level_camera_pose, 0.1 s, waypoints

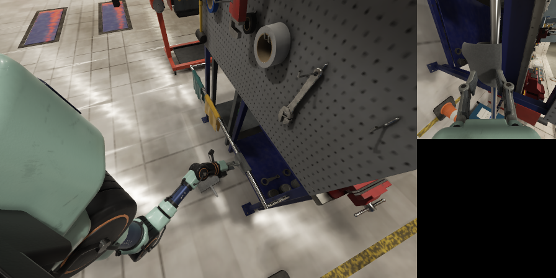R 141 749 266, 79 53 31, 49 -85 19, 38. Base. Head 113 60. Camera 1559, 0 87 50, 100 0 0
R535687316579553531549415519038 B500500500 E500500

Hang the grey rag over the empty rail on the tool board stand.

R529686311579554530550416519078 E497500
